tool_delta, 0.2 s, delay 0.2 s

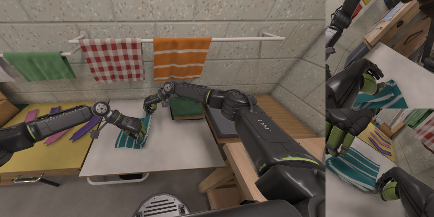R -77 505 468, -8 100 2, -99 -8 13, 0, tips 16 44 122, 21 58 126, 4 58 126, -12 52 121, -28 53 110. L -126 499 286, 14 99 0, -98 14 12, 13, tips 15 -32 125, 21 -60 125, 4 -62 125, -13 -61 122, -28 -62 109. Base. Head -8 45. Camera 588, 0 71 71, 100 0 0

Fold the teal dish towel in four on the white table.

R497466517498501497500t501513495i499489495m500494497r500500500l500500500 L490507507485498512520t500511500i500488500m500489500r500488500l501487500 E499500
